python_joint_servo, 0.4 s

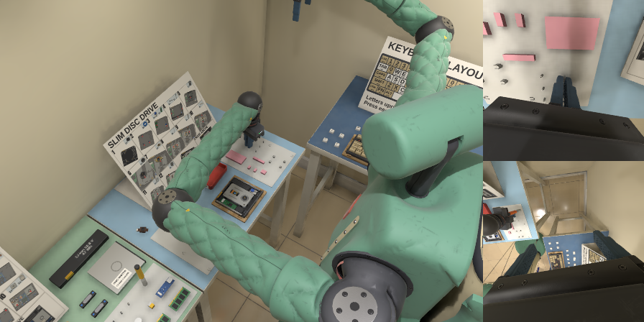R joints -27 88 54 105 95 -116 14, 543 -718 1226, 0 0 -100, 0 -100 0, 110. L joints 73 -10 -93 82 -107 87 -15, 590 -398 817, 0 0 -100, 95 -32 0, 4. Torso joints 670. Camera 174 535 1978, 27 -57 -78, -90 -44 0
right.servo_j([-0.470, 1.529, 0.942, 1.831, 1.653, -2.031, 0.251])
right.gripper.move(0.110)
left.servo_j([1.276, -0.181, -1.628, 1.425, -1.865, 1.520, -0.270])
left.gripper.move(0.004)
torso.move(0.670)

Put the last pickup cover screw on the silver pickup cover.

left.servo_j([1.284, -0.175, -1.622, 1.442, -1.857, 1.527, -0.275])
left.gripper.move(0.006)
